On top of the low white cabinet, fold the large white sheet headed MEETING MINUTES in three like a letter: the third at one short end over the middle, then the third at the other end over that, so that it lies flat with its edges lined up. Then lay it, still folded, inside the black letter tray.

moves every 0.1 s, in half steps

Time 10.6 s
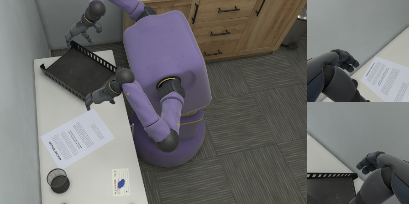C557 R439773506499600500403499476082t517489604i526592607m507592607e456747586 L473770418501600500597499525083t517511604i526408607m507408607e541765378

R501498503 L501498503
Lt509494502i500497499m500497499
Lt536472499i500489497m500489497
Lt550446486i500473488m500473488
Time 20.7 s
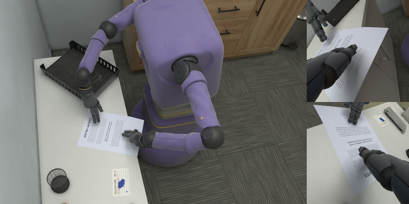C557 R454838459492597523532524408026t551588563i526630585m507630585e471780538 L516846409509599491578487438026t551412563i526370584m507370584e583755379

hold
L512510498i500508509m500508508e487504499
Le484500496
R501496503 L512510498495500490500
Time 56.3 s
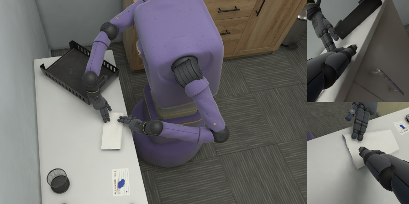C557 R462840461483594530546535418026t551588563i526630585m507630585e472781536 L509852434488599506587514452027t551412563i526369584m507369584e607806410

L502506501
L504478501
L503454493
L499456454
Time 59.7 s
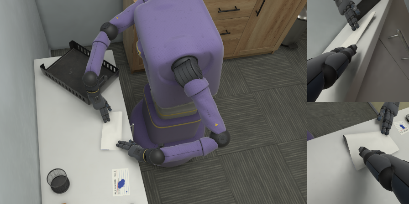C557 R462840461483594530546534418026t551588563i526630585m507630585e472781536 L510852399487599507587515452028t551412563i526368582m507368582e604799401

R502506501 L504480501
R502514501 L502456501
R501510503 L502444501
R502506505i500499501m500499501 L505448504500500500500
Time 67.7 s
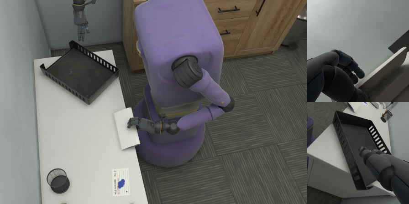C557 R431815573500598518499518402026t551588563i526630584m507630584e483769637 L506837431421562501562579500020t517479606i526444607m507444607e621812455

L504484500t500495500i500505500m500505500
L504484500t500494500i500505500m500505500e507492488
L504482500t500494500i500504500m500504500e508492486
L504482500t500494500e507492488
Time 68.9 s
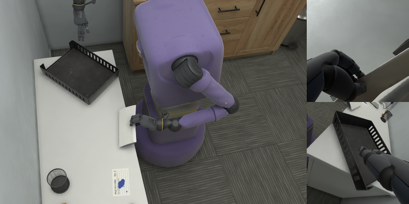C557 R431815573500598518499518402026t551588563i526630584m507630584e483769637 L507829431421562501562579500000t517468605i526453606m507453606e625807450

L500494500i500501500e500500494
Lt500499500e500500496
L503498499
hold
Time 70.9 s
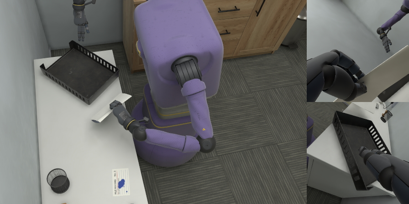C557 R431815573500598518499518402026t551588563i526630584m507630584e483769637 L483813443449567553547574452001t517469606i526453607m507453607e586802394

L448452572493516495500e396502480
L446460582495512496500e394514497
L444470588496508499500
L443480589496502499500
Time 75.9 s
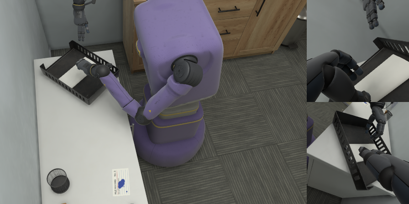C557 R431815573500598518499518402026t551588563i526630584m507630584e483769637 L440824505472594521576535445041t517488606i526431607m507431607e519818435

L518404475t500523498i500477499m500477499
L523406464
L526418450
L525428441
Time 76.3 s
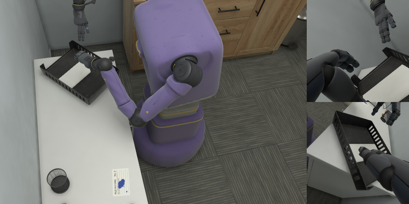C557 R431815573500598518499518402026t551588563i526630584m507630584e483769637 L443807499472594521576535445083t517510605i526409606m507409606e514811427

L526444429
L526456422501502503500
L521470431503502503500
L515482446503500503500
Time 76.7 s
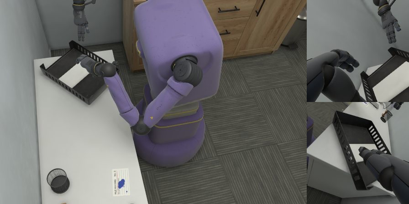C557 R431815573500598518499518402026t551588563i526630584m507630584e483769637 L449796482471593522575537444083t517510604i526408606m507408606e519807415

L509492471
L504496491
hold
hold
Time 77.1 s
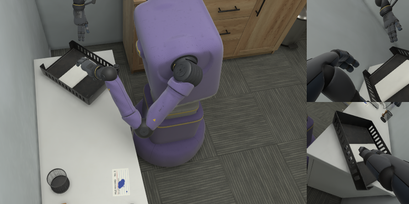C557 R431815573500598518499518402026t551588563i526630584m507630584e483769637 L450795479470593522574537445083t517511604i526408606m507408606e521807413

L503498499
hold
hold
hold
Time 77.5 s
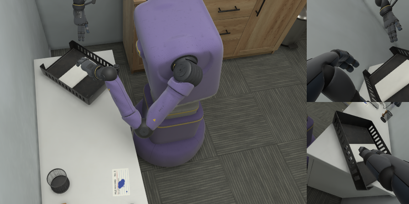C557 R431815573500598518499518402026t551588563i526630584m507630584e483769637 L450795479470593522575537445083t517511604i526408606m507408606e521807413

hold
hold
hold
hold
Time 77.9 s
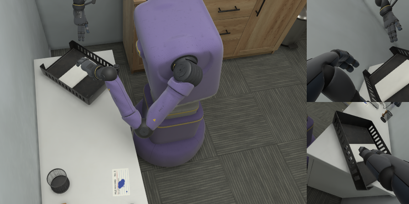C557 R431815573500598518499518402026t551588563i526630584m507630584e483769637 L450795479470593522575537445083t517511604i526408606m507408606e521807413

hold
hold
hold
hold
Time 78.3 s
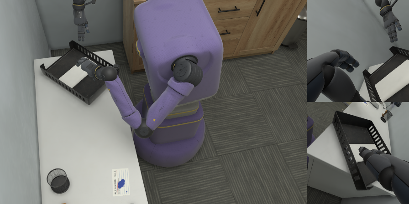C557 R431815573500598518499518402026t551588563i526630584m507630584e483769637 L450795479470593522575537445083t517511604i526408606m507408606e521807413

hold
hold
hold
hold
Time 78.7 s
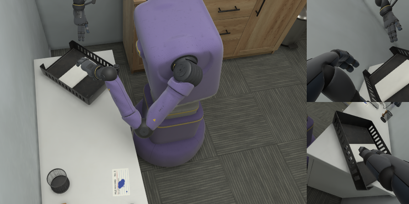C557 R431815573500598518499518402026t551588563i526630584m507630584e483769637 L450795479470593522575537445083t517511604i526408606m507408606e521807413

hold
hold
hold
hold
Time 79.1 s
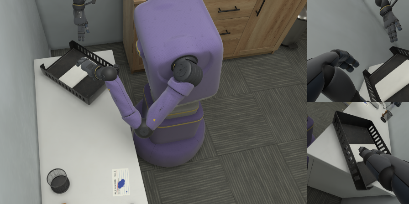C557 R431815573500598518499518402026t551588563i526630585m507630585e483769637 L450795479470593522575537445083t517511604i526408606m507408606e521807413

done
